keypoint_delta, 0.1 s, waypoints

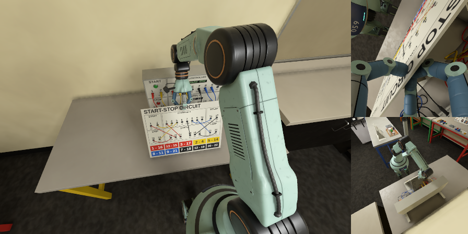R 38 518 422, 6 87 -49, -12 50 86, 0, tips 0 -10 132, 6 5 132, -5 5 132. Base. Head -9 54. Camera 762, 0 81 58, 100 0 0

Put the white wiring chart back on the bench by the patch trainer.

R500500500500502504500498496t500499500i501500500m499500500 B500500500 E501500
